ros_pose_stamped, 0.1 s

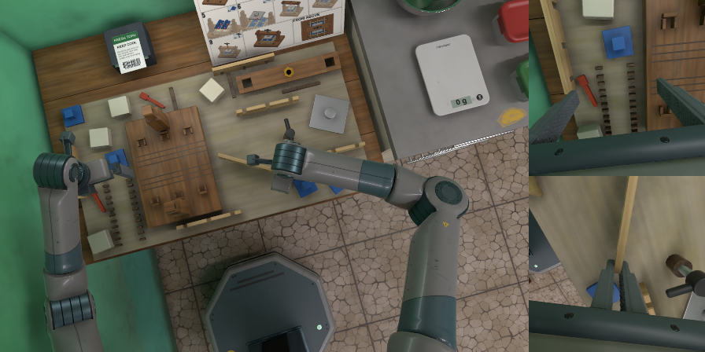R 553 -206 61, -1 0 -100, 84 -54 -1, 9. L 671 268 117, 0 0 -100, 0 -100 0, 128. Base. Camera 455 -114 1199, 9 -3 -100, -30 -95 0
right_pose: {position: {x: 0.5529, y: -0.2056, z: 0.0607}, orientation: {x: -0.876, y: -0.482, z: 0.004, w: 0.002}}
right_gripper: {position: 0.0093}
left_pose: {position: {x: 0.6714, y: 0.2685, z: 0.1167}, orientation: {x: -1.000, y: 0.000, z: 0.001, w: 0.000}}
left_gripper: {position: 0.1280}
base: {forward: 0.0000, left: 0.0000, turn_left: 0.000}

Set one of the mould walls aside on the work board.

right_pose: {position: {x: 0.5537, y: -0.2058, z: 0.0508}, orientation: {x: -0.876, y: -0.482, z: 0.001, w: 0.000}}
right_gripper: {position: 0.0000}
left_pose: {position: {x: 0.6710, y: 0.2685, z: 0.1168}, orientation: {x: -1.000, y: 0.000, z: 0.001, w: 0.000}}
